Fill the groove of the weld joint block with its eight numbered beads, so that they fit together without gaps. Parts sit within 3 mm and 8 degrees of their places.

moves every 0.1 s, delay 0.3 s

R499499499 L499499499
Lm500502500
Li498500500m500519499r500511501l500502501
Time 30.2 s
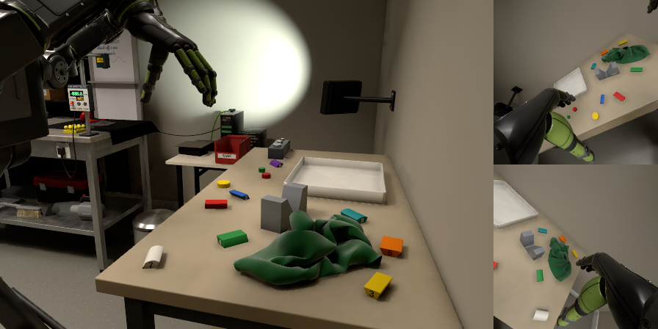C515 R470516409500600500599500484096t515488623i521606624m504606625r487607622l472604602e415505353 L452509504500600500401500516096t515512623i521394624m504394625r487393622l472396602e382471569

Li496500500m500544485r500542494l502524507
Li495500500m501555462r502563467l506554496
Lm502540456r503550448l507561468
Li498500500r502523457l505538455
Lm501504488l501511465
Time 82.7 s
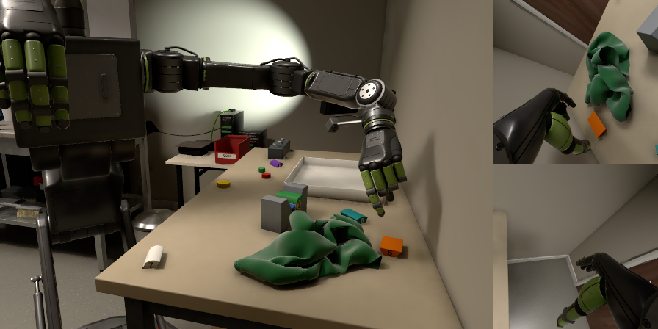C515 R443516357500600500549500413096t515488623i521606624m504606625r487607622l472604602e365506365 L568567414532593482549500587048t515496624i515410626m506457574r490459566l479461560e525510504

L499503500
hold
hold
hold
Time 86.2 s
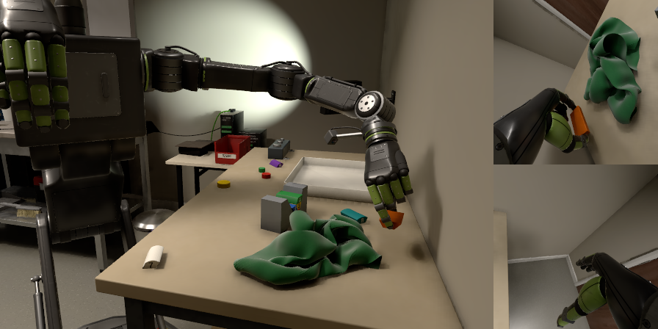C515 R443516357500600500549500413096t515488623i521606624m504606625r487607622l472604602e365505365 L568569412533593482546500589033t515487624i516421625m506457567r490459559l479460553e526511502

L469491523500531500500m500499499r499499499l500499499
L468495524501532500500
L468498523501532501500
L468499523500531501500
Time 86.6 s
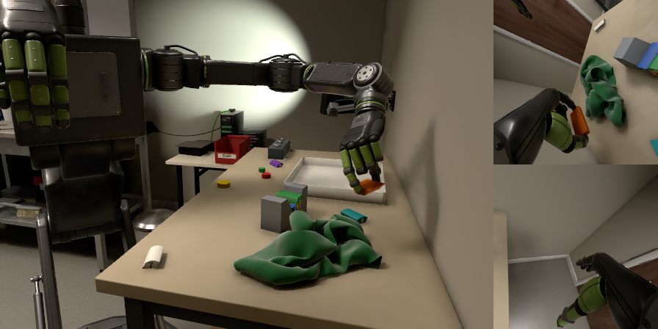C515 R443516357500600500549500413096t515488623i521606624m504606625r487607622l472604602e365505365 L557557420525592471576500565033t515487624i516421625m506457564r490459557l479459552e525508509

L469499523500531501500
L470500523501532500500
L470502523501531500500e501497500
L469504522501531501500
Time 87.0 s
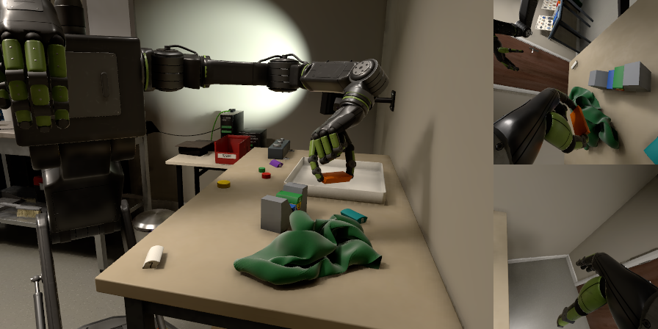C515 R443516357500600500549500413096t515488623i521606624m504606625r487607622l472604602e365505365 L543556430509592463597499524033t515487624i516421625m506456563r490458556l478458551e524508512

L468504521500531501500
L472509517500527500500
L480515512501519500500
L488515507501511501500
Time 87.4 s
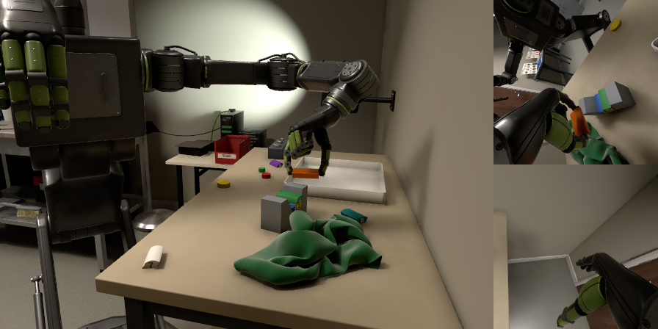C515 R443516357500600500549500413096t515488623i521606624m504606625r487607622l472604602e365505365 L530556440492593463597499477033t515487624i516421625m506456563r490458556l478458551e524508514

L494512503
L498506501500501500500
hold
hold
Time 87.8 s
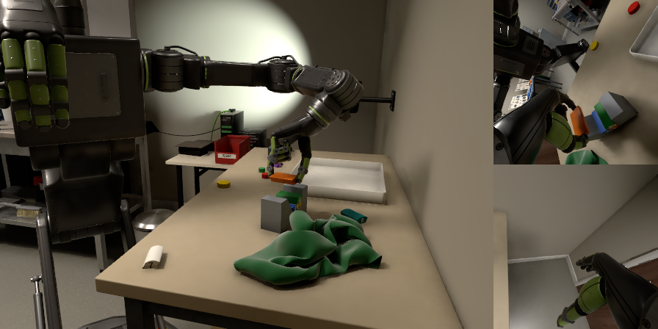C515 R443516357500600500549500413096t515488623i521606624m504606625r487607622l472604602e365505365 L521562445481593467586500449033t515487624i516421625m506456563r490458556l478458551e524509513

hold
L498499500
hold
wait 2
L499506501
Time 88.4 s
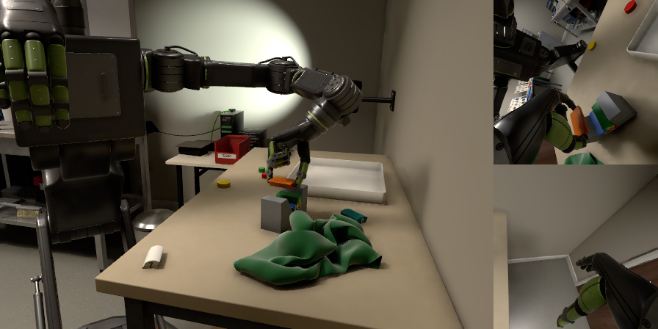C515 R443516357500600500549500413096t515488623i521606624m504606625r487607622l472604602e365505365 L521564445481593468586500448033t515487624i516421625m506456563r490458556l478458551e524509513

L499514501
L500518501499499501500
L500517500
L499513500499499500500
L499508500
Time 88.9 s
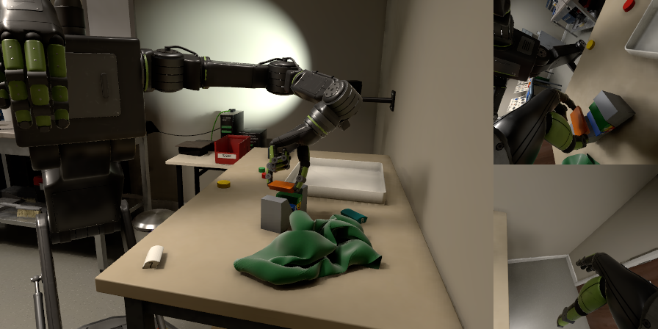C515 R443516357500600500549500413096t515488623i521606624m504606625r487607622l472604602e365505365 L521567445481593468586500448033t515487624i516421625m506456563r490458556l478458551e524510513

L499504500
L499503500t502484498i500515498m500499500r500499499
hold
hold
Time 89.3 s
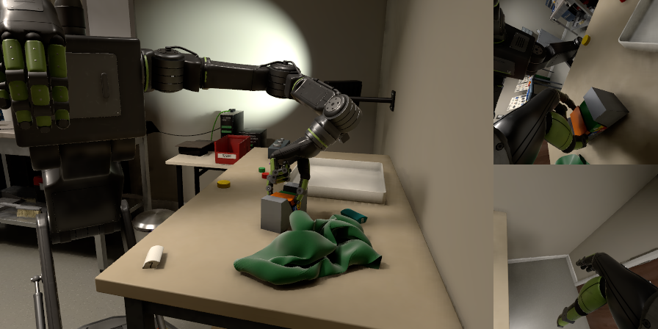C515 R443516357500600500549500413096t515488623i521606624m504606625r487607622l472604602e365505365 L521574445480592466586500449033t515487624i516421625m506456563r490458556l478458551e524512513

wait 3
Lt502492499i501508499
Lt500501500i500501500
Lt500502500i500498500
Lt500504500i500496500
Lt500507500i500492500m500501503r500501502l500501501
Li500493500m500501507r500502506l501503503
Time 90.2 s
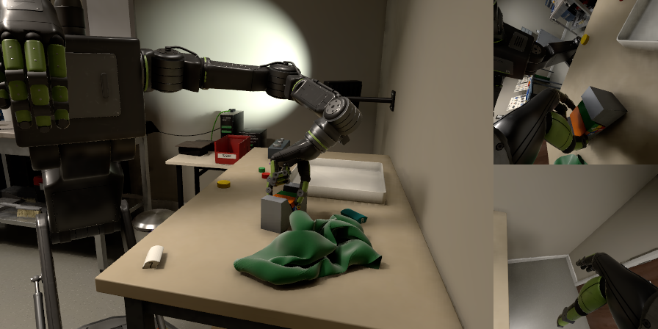C515 R443516357500600500549500413096t515488623i521606624m504606625r487607622l472604602e365505365 L521575445480592466586500449036t515488624i515420625m506455563r490457556l478458551e524512512

Lt500504500m500502507r500501504l501502505
Lt500501500m500500506r500503504
L498495501m500500504r500501505l500500502
L498490502m500500503l500500503
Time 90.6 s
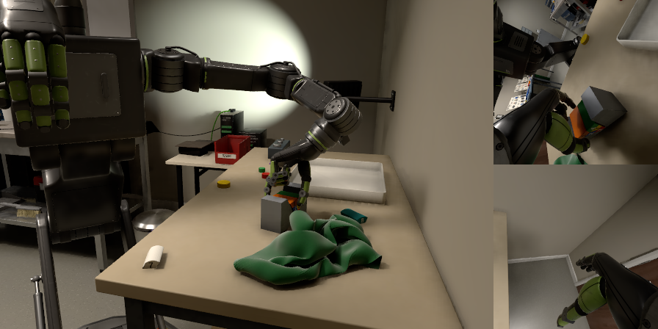C515 R443516357500600500549500413096t515488623i521606624m504606625r487607622l472604602e365505365 L521575445480592466586500449045t515494624i514412625m506456568r490459559l479460553e524512512

L498483501m500500502r500499503
L498475500l500500503
L498473499r500500501
L499477500
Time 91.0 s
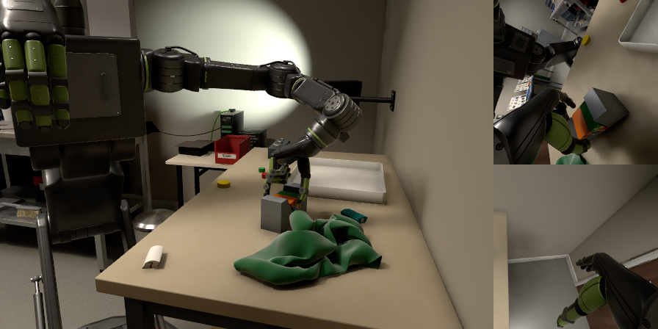C515 R443516357500600500549500413096t515488623i521606624m504606625r487607622l472604602e365505365 L521572446480592466586500449046t515495624i514412625m506457573r490460565l479461557e524512513

L499483500
L499489500
L499494500
hold
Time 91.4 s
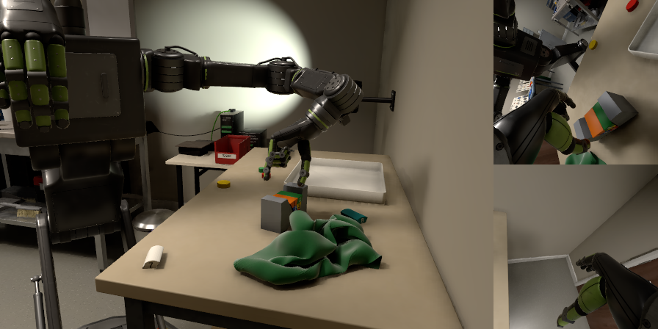C515 R443516357500600500549500413096t515488623i521606624m504606625r487607622l472604602e365505365 L521562445481592466586500450046t515495624i514412625m506456574r490460566l478461559e524510514

hold
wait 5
R498497500 L499497500e501495498
R498491500e501492500 L499491500e501489498
R498483500e501485500 L498483500e500485499
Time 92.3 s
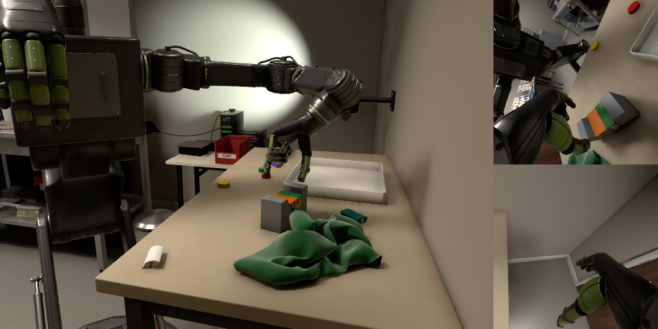C515 R443516357500600500549500413096t515488623i521606624m504606625r487607622l472604602e365505365 L521561445480592466586500449046t515495624i514412625m506456574r490460566l478461559e524509514

R499476501e502479500 L498477501e500481499
R499473501e502475500 L499473501e500477499
R498474501e501476500 L499474501e500477499
R498476500e501477500 L498476500e500478499
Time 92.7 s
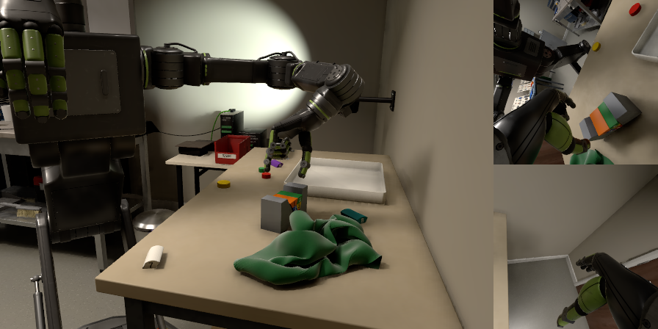C515 R443512357500600500549500413096t515488623i521606624m504606625r487607622l472604602e365502365 L521557445480592466586500449046t515495624i514412625m506456574r490460566l478461559e524505514

R499478500e500478500 L498477500e500478498
R499479501e500479500 L499478500e500478498
R498481501e500481500 L499481501e500479498
R498489500e499488500 L498489501e501484498
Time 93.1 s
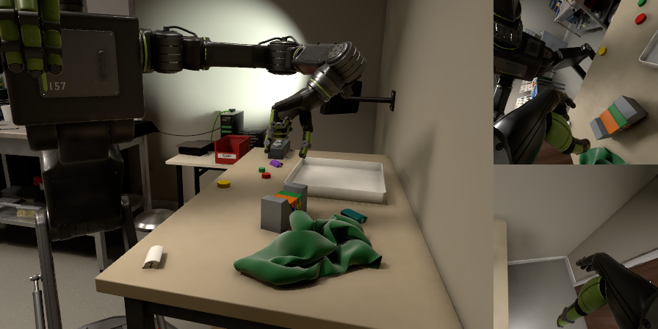C515 R443501357500600500549500413096t515488623i521606624m504606625r487607622l472604602e365491365 L521546445480592466586500450046t515495624i514412625m506456574r490460566l478461559e524495514

R498496500 Le500494498
hold
hold
hold
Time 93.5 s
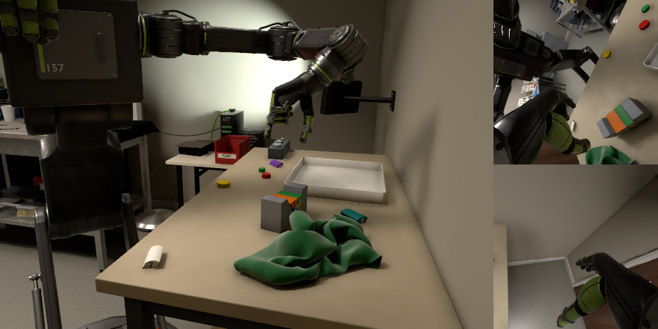C515 R443494357500600500549500413096t515488623i521606624m504606625r487607622l472604602e365483365 L521539445480592466586500450046t515495624i514412625m506456574r490460566l478461559e524486514

hold
L498499508501496500500t500502500i500498500
L497501517502490499500
L497503531502481498500
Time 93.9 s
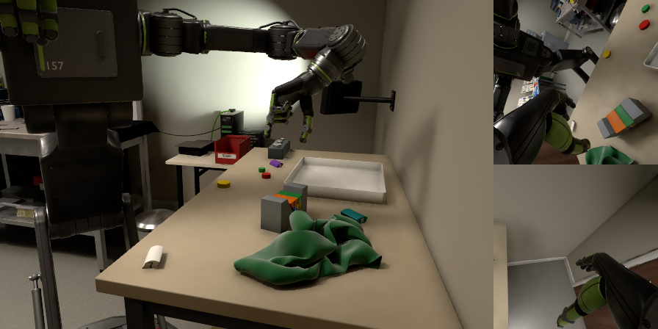C515 R443494357500600500549500413096t515488623i521606624m504606625r487607622l472604602e365483365 L521539445480592466586500449046t515495624i514412625m506456574r490460566l478461559e524486514

L497504543503474499500
R498498502 L496505551504471499500
L496506552505471499500e468489555
L498508550505471500500e464490550
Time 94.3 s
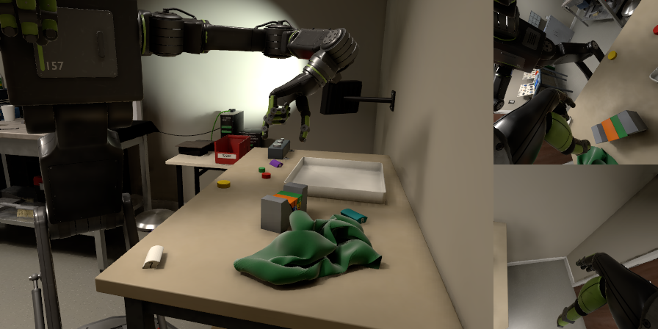C515 R443494357500600500549500413096t515488623i521606624m504606625r487607622l472604602e365483365 L521540455489593466595500468048t515497624i514410625m506456574r490460566l478461559e521485524

L500509548504471501500
L500509547504472501500
L500509547504472502500
L500507546504471502500
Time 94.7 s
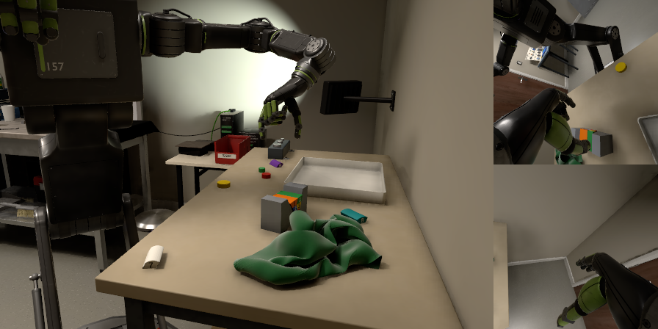C515 R443493358500600500549500413096t515488623i521606624m504606625r487607622l472604602e365483365 L521544477504596471599499513049t515497624i514410625m506456574r490460566l478461559e507480549

L500506546504471502500
L500506547504472503500
L500507548503471503500
L501509547503471503500
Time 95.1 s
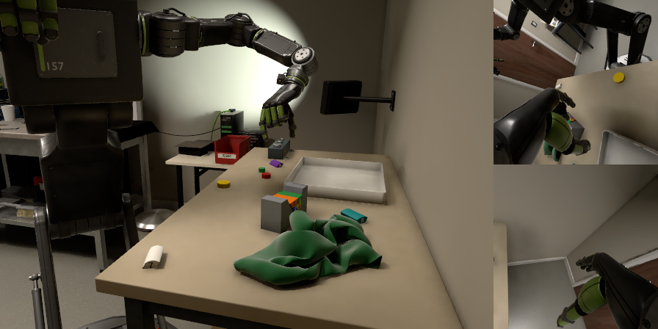C515 R443494357500600500549500413096t515488623i521606624m504606625r487607622l472604602e365483365 L522548498512597481584500554049t515497624i514410625m506456574r490460566l478461559e490474563

L501511547503471504500
L503510548502472504500
L504509548502472504500
L503509549502471504500
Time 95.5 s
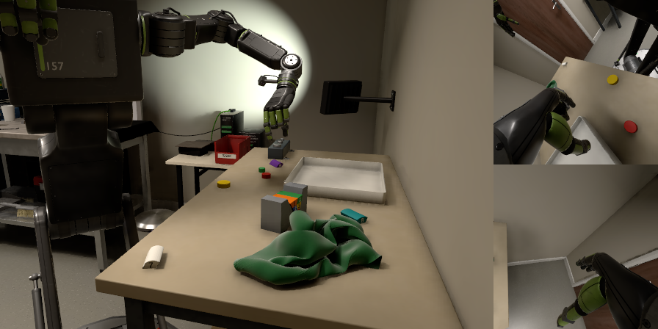C515 R443494357500600500549500413096t515488623i521606624m504606625r487607622l472604602e365483365 L523552519513599491553500585049t515497624i514410625m506456574r490460566l478461559e475471571

L502509549501471504500
L501511549500472504500
L501513548500473504500e489508503
L502518545500474504500e495511502
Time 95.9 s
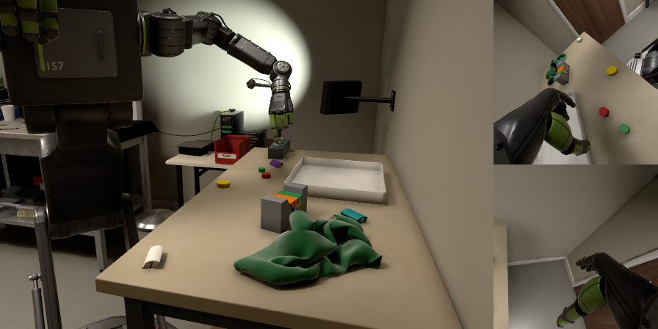C515 R443494357500600500549500413096t515488623i521606624m504606625r487607622l472604602e365483365 L524557541509600499511500599049t515497624i514410625m506456574r490460566l478461559e464471574

L503523541500476504500
L503525529500483502500
L502524516500490501500
L501517506
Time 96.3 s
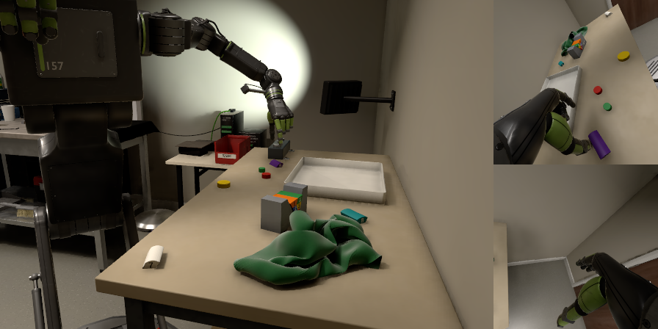C515 R443493358500600500549500413096t515488623i521606624m504606625r487607622l472604602e365483365 L525565562502600500470501596049t515497624i514410625m506456574r490460566l478461559e459476576

L499509501501499500500
L499503500
hold
hold
